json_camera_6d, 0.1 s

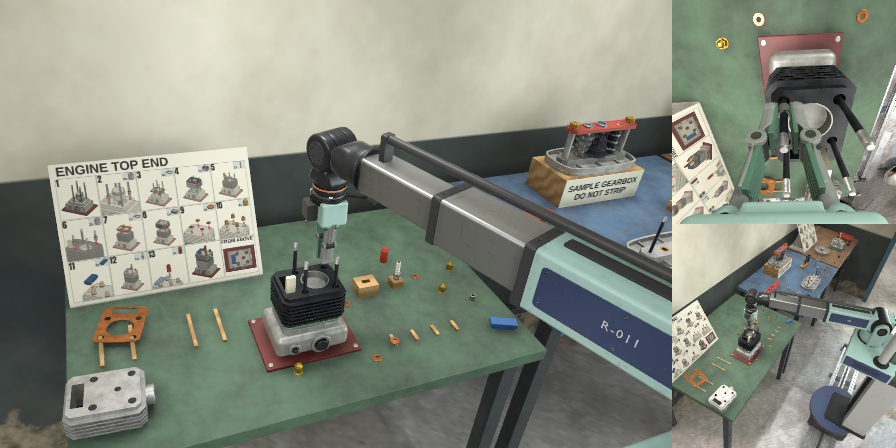R -23 58 1146, -7 84 54, 37 52 -77, 11. Base. Camera 850, 8 -84 -54
{"arm": {"position": [-0.023, 0.058, 1.146], "rotation": [0.928, -0.142, 0.345, 0.366, 0.523, -0.770], "gripper": 0.011}, "base": [0.000, 0.000, 0.000]}

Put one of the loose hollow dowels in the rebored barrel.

{"arm": {"position": [-0.024, 0.068, 1.152], "rotation": [0.930, -0.186, 0.316, 0.366, 0.519, -0.773], "gripper": 0.000}, "base": [0.000, 0.000, 0.000]}
